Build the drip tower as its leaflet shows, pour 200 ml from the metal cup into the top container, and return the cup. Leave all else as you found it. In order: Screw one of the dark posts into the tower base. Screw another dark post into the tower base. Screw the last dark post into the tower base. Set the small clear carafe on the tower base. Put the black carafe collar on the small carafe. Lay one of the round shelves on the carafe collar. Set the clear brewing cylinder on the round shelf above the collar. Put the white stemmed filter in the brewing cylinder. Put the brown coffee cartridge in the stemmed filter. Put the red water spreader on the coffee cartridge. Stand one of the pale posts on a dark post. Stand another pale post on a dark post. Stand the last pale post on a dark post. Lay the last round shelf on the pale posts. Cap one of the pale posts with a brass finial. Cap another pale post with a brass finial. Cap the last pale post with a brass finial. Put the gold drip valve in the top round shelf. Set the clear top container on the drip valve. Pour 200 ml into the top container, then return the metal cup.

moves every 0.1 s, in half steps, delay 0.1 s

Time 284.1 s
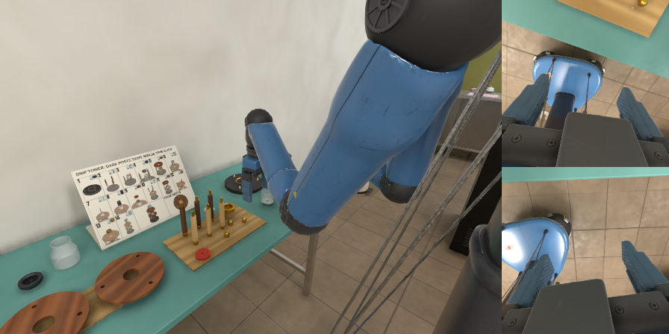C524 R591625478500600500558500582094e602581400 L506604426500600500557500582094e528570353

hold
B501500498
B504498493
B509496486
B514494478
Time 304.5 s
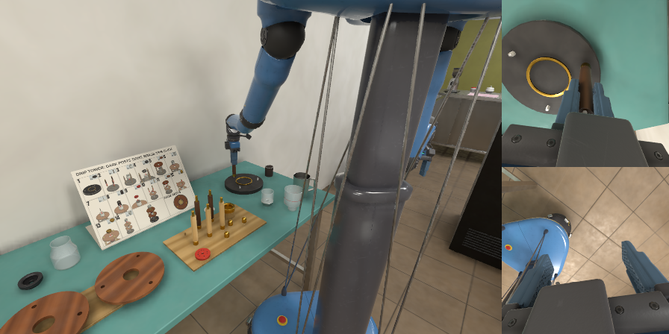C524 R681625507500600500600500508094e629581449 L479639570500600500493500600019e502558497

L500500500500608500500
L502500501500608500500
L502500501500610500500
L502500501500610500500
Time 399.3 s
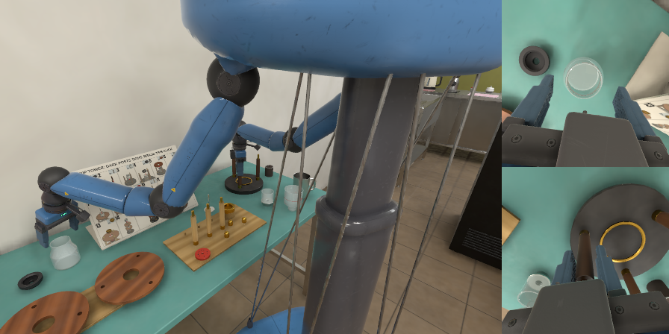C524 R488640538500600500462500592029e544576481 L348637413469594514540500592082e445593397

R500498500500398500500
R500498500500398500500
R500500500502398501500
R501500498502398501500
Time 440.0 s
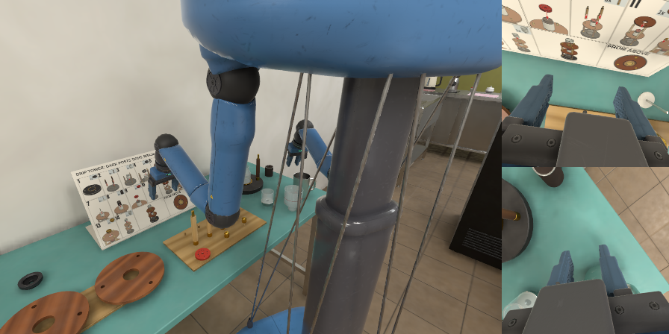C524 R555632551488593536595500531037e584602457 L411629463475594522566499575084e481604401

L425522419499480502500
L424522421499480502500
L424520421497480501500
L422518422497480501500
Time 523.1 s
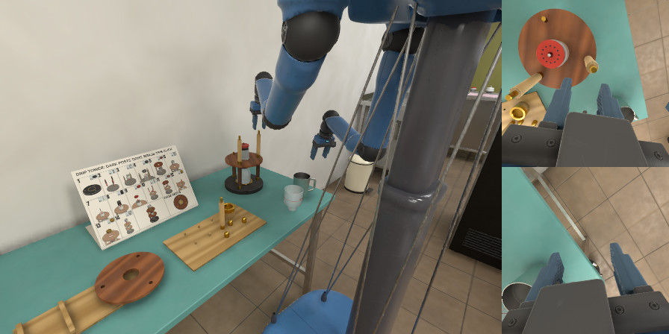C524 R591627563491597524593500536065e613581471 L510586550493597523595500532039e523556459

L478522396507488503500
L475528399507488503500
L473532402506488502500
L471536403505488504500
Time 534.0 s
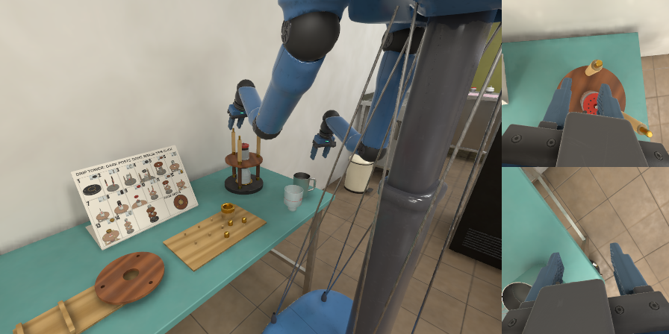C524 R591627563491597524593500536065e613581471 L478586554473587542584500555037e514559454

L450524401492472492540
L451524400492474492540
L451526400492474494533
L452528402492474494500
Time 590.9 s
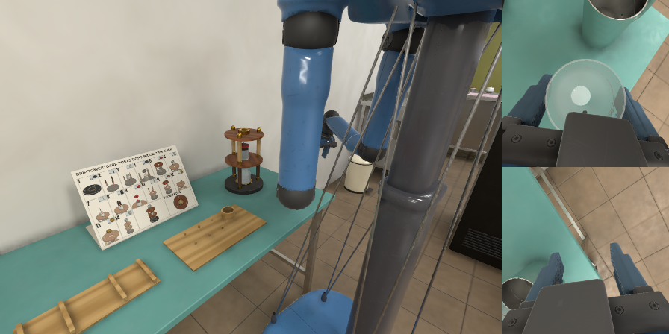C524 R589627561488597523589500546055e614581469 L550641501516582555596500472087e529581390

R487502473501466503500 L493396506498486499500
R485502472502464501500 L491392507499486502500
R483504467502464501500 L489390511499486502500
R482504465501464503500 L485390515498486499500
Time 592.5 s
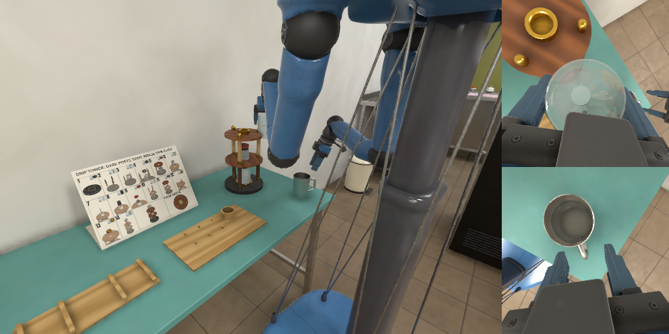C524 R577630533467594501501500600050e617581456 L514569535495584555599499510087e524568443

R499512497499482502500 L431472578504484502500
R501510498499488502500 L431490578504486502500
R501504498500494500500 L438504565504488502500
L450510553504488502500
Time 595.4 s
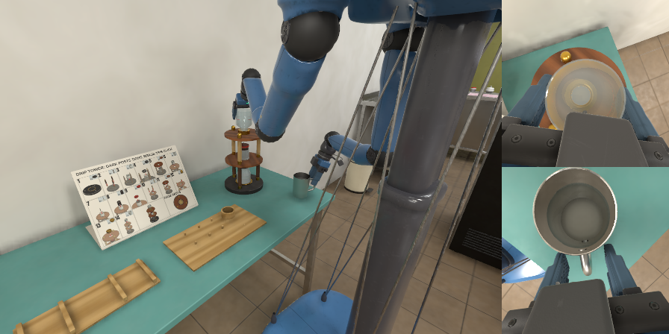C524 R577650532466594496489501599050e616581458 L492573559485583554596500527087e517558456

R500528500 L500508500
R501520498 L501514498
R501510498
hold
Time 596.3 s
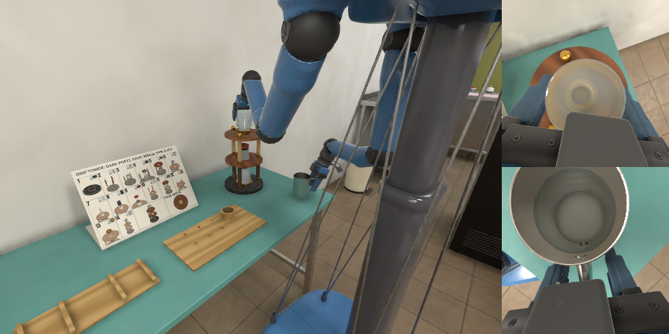C524 R577656532466594496489500599038e616581459 L492575559484582555596500527094e517558455

R500498500500500500461
hold
hold
hold
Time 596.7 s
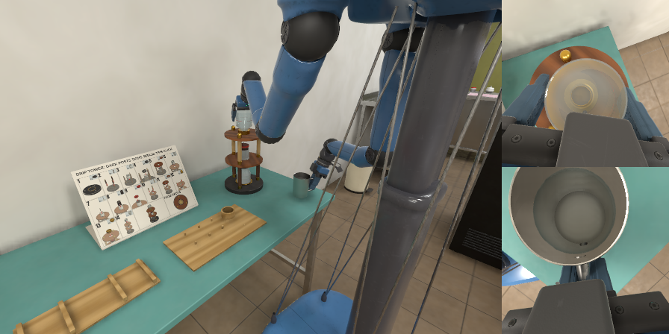C524 R577656532466594496489500599015e616581459 L492575559484582555596500527094e517558455

L501494498
R500490500 L504478486
R500482500 L507460473
R497470501 L512442460
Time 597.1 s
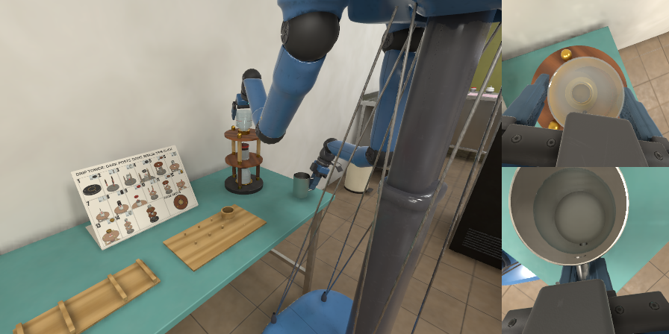C524 R577654532467594496489500599015e616581459 L493570556484582555596500527094e517559455

R497462503503502503500 L512434449498500499500
R491450511506502502500 L498452436496496498500
R484446524506502500500 L481480425496492498500
R475442535506502500500 L461506417494490498500
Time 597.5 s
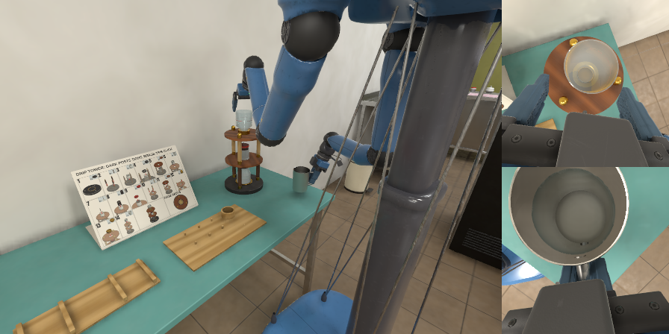C524 R575645535467594500490497599015e616581458 L492560543483583553595500530094e517562451

R470436542506502502500 L447528413493488497500
R465430548506502502500 L435548421493486497500
R463426554508502501500 L431560432492486499500
R460424555508502501500 L429568440492484499500
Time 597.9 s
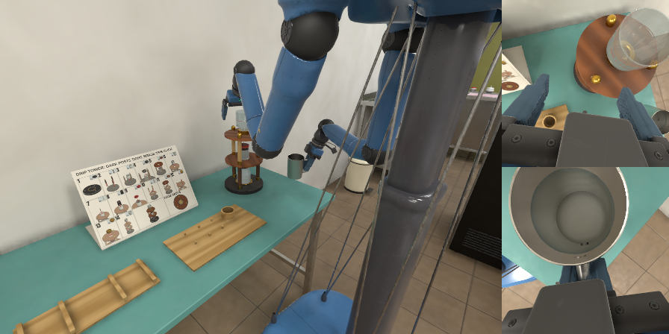C524 R568630545468594505492492599015e614581467 L479569526480586547592500539094e514568440

R462422556508502501500 L430568443493484497500
R463420554508502501500 L434566436493484497500
R463416552508502501500 L437564428493482497500
R464416550508502501500 L440562425493482497500
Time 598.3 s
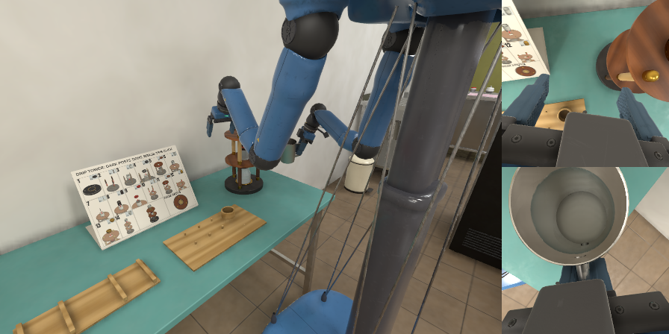C524 R559613557469594511493486599015e608579480 L464584512477589540586500551094e512573429

R465414548508502501500 L443560424493484495500
R464414546508502501500 L447560424493484495500
R460414544508502501500 L452560428494484498500
R457414541507502503500 L459556437494484498500
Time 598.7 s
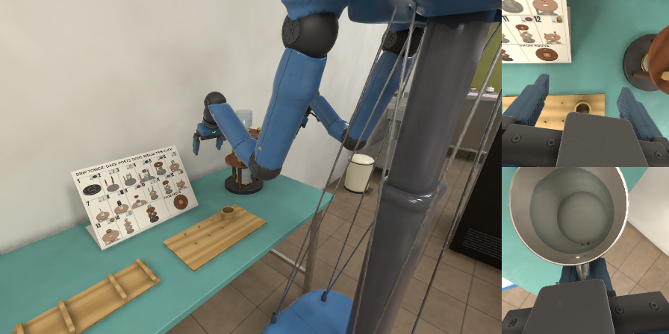C524 R551595568470594517494480598015e601575493 L453598496476591533579499561094e513576419

R453416539507502503500 L465546449494488498500
R446420536508502501500 L471534460496490498500
R437426532508502501500 L482526471498492499500
R429432529507502503500 L491514485
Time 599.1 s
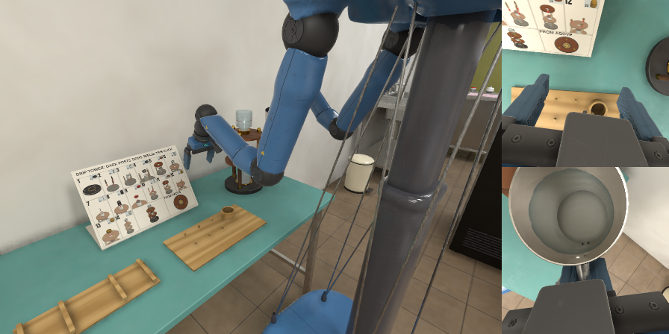C524 R539578576470593523496475597015e590568505 L446607487475593528574500567094e513577415

R425440525506500502500
R427450520506500502500
R429460514506502502500 L501498498
R435468510506502502500
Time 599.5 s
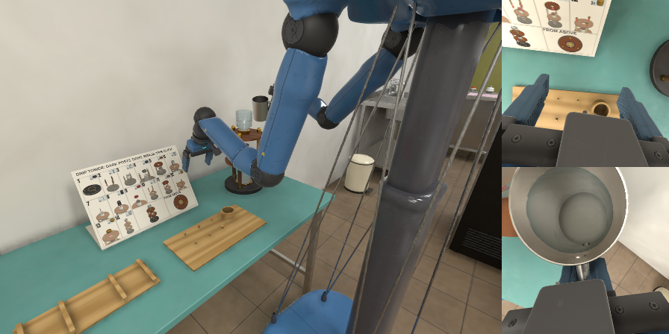C524 R522568581471592527497471596015e579559512 L446607486475593528574500567094e513578415

R441474506
R452480500504500502500
R462486497
R474492494503500503500
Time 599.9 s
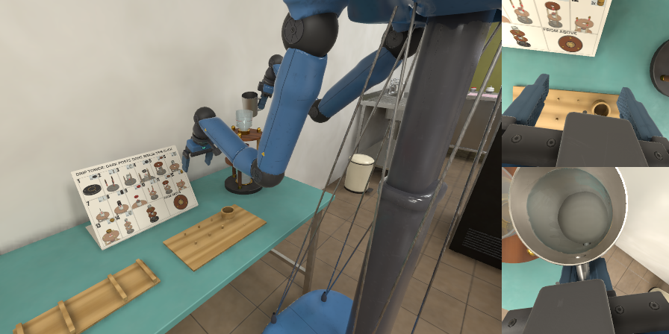C524 R511565581471591529497469595015e572554513 L446607486475593528574500567094e513578415

R484496491
hold
hold
hold
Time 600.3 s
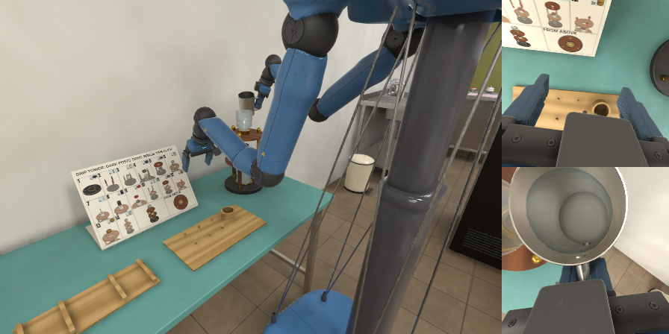C524 R509565581471591530497468595015e571554512 L446607486475593528574500567094e513578415

hold
hold
hold
R501496498
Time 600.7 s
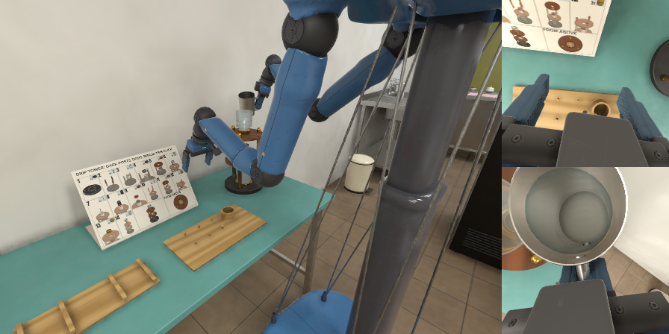C524 R509565581471591530497468595015e571554512 L446607486475593528574500567094e513578415

hold
hold
hold
hold
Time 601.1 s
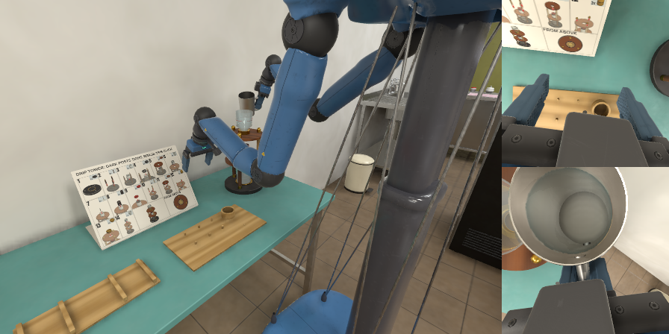C524 R509565581471591530497468595015e571554512 L446607486475593528574500567094e513578415

hold
hold
hold
R500492496508500501500
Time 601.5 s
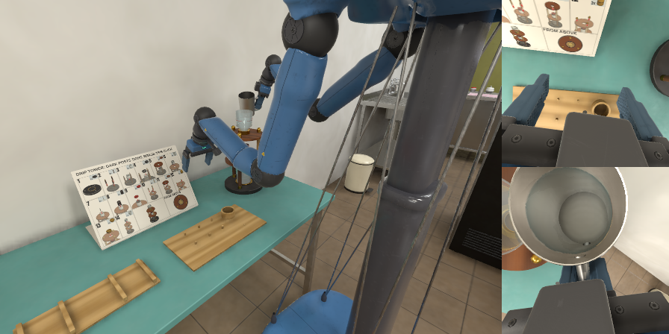C524 R509565581471591530497468595015e571554512 L446607486475593528574500567094e513578415

R499488491515500500500
R499484487520500498500
R499478487527500498500
R498478488529500497500
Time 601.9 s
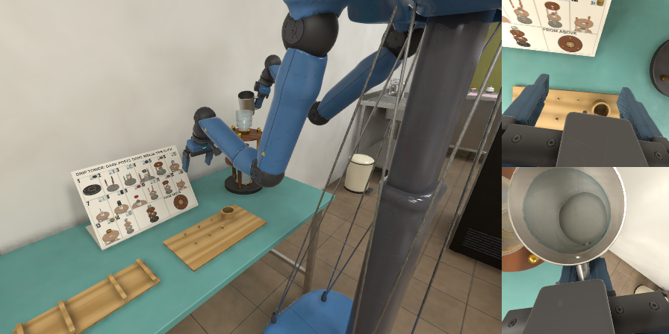C524 R509562579473586543496454589015e571557507 L446607486475593528574500567094e513578415

R499480493529500497500
R499486497529500497500
R500490500529500497500
R502488501529500497500
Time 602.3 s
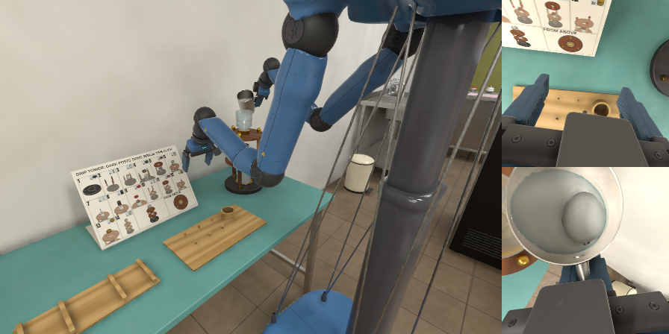C524 R508560578476575562494435576015e572562500 L446607486475593528574500567094e513578415

R502488501527500498500
R501488498520500499500
R501492498513500499500
R501494498511500500500
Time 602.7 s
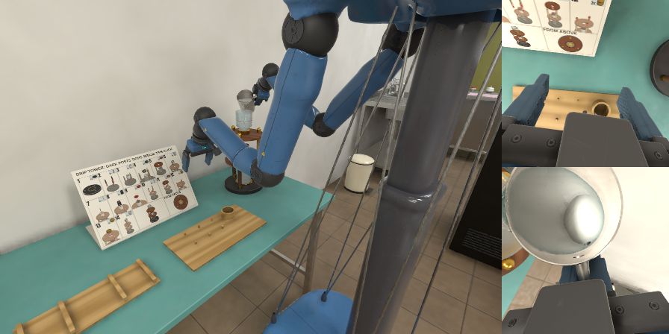C524 R508558579478565573493425565015e574565496 L446607486475593528574500567094e513578415

R501494498511500500500
R501492498508500501500
R501492498508500501500
R501494498509498499500
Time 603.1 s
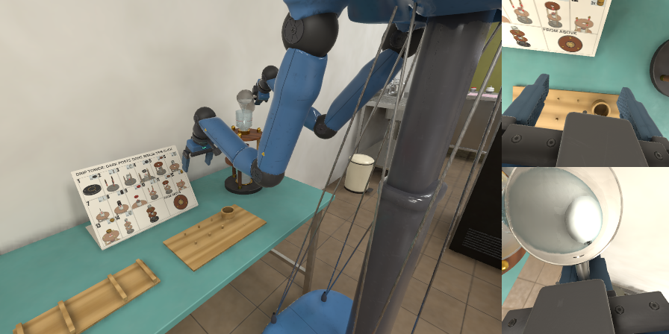C524 R508557579478560577492420560015e575566494 L446607486475593528574500567094e513578415

R501494498509500499500
R502494496508500501500
R502494496508500501500
R501494498506500500500
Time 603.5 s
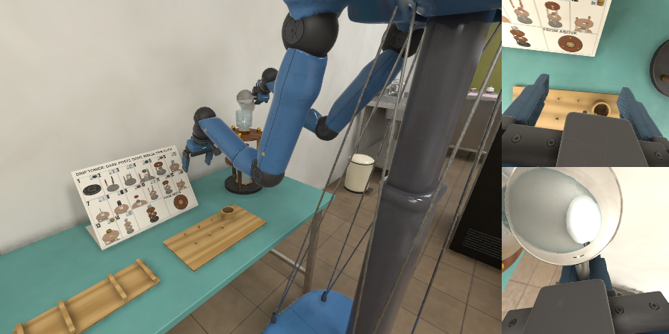C524 R509557578479555580491417555015e576567492 L446607486475593528574500567094e513578415

R499494497506500500500
R499494497508500501500
R501494498508500501500
R501494498506500500500
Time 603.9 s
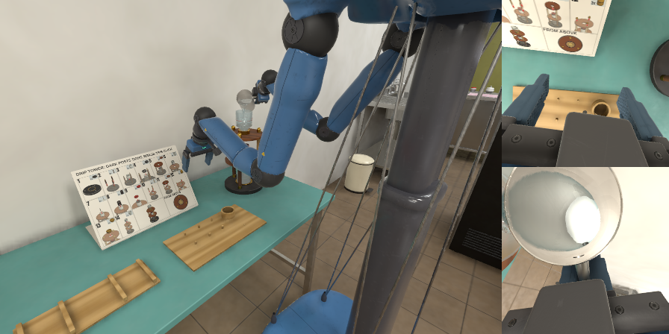C524 R508556578479551583491414551015e577568491 L446607486475593528574500567094e513578415

R501494498506500500500
R502496496506500500500
R502496496506500500500
R501494498506500500500
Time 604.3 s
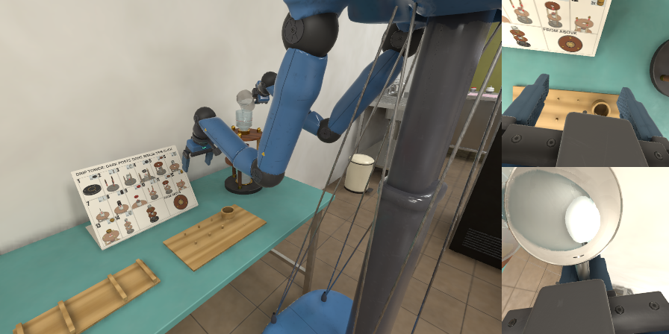C524 R508556578479548585490412547015e577569489 L446607486475593528574500567094e513578415

R501494498506500500500
R501496498506500500500
R500496496506500500500
R500494496506500500500
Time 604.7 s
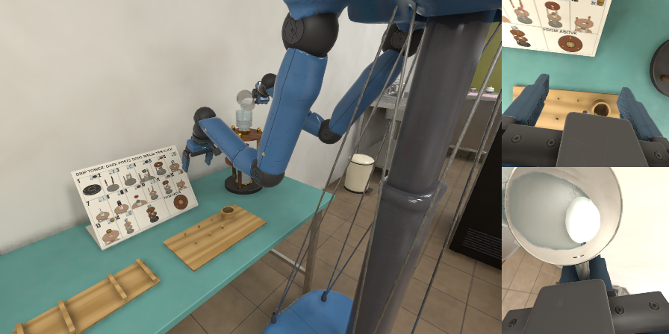C524 R508555578480544587490410543015e578570488 L446607486475593528574500567094e513578415

R501494498506500500500
R501496498506500500500
R502496496507500499500
R502494496507500499500
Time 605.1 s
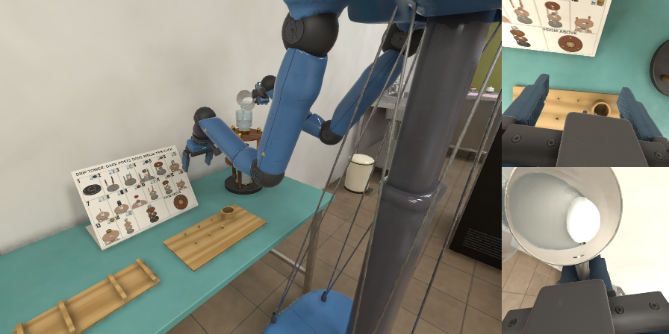C524 R508555577480540589489408539015e579570487 L446607486475593528574500567094e513578415

R501494498506500500500
R499494497506500500500
R501494498506500500500
R501496498
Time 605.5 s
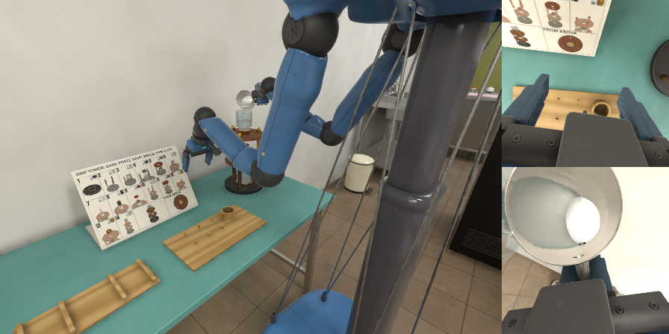C524 R508554577481536591488407534015e579571486 L446607486475593528574500567094e513578415

hold
R500502500492500503500
R501506503481500505500
R502508505472500506500
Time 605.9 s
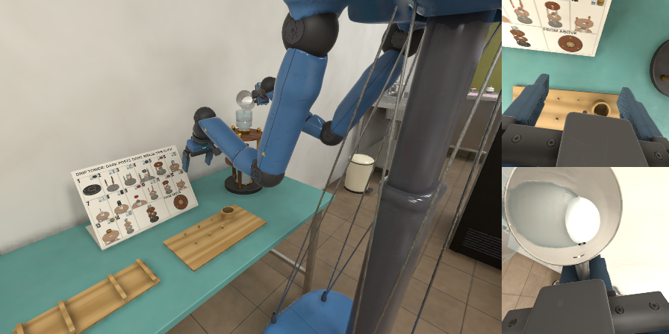C524 R508555578480542588489409541015e578570488 L446607486475593528574500567094e513578415

R502510505467500506500 L500500500
R501512503465500507500
R502510501465500507500
R501508498466500508500
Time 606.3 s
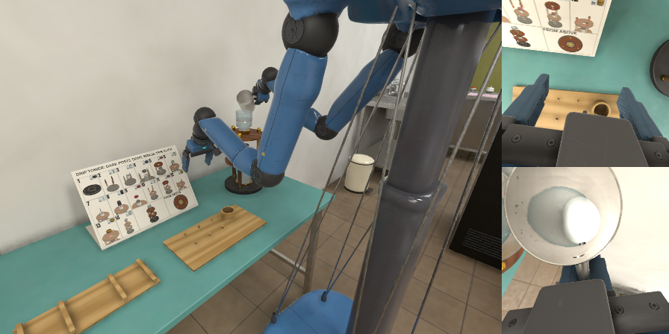C524 R508558578478563574492423563015e574565495 L446607486475593528574500567094e513578415

R501508498469500507500
R501504498476500505500
R502500496485500505500
hold
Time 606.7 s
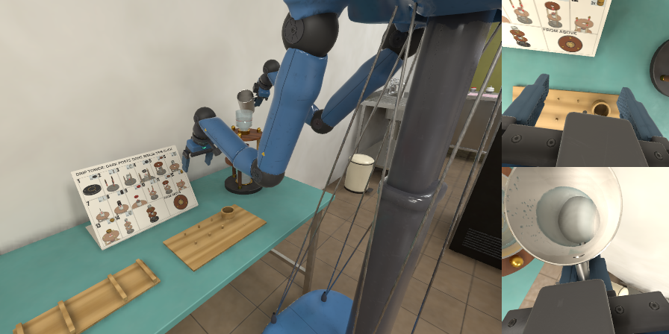C524 R508560578475575561495436577015e572562500 L446607486475593528574500567094e513578415

hold
R501496498500500500500
hold
hold
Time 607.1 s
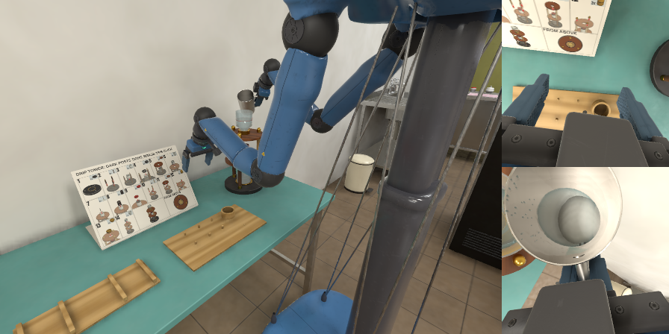C524 R509559578475576561495437577015e572562500 L446607486475593528574500567094e513578415

hold
hold
R501494507
R504490517
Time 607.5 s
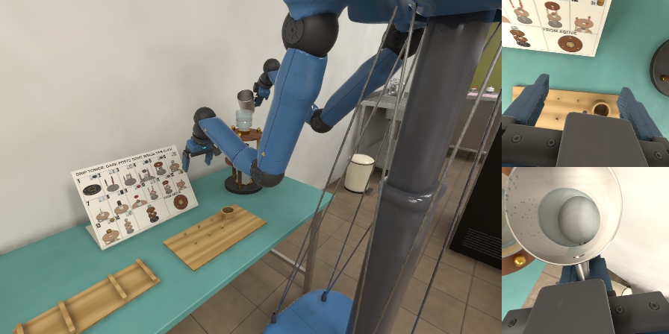C524 R509559579476576561494437577015e572561501 L446607486475593528574500567094e513578415

R511490522499500502500
R522496520497500503500
R542510513493500501500
R559526505491498501500
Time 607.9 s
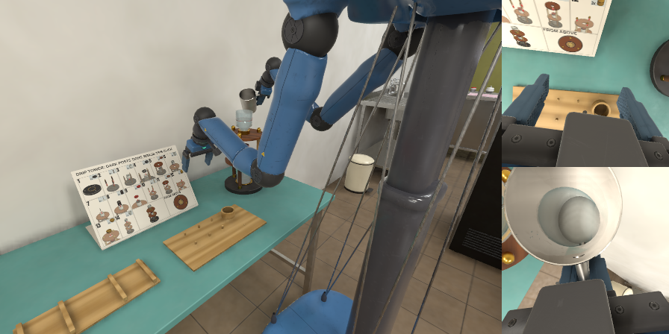C524 R514560583475578558495439579015e574561504 L446607486475593528574500567094e513578415

R572540497490498502500
R581550488490500504500
R580560479488500504500
R574564472487498501500
